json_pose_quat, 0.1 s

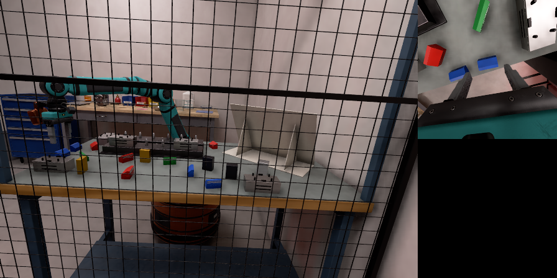R 592 -627 85, 0 0 -100, 95 -30 0, 73. Base. Camera 1563 -170 346, -95 20 -25, 19 98 6
{"arm": {"position": [0.592, -0.627, 0.085], "rotation": [0.001, -0.808, -0.590, -0.001], "gripper": 0.073}, "base": [0.000, 0.000, 0.000]}

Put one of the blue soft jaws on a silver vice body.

{"arm": {"position": [0.592, -0.628, 0.082], "rotation": [0.001, -0.807, -0.590, -0.002]}}
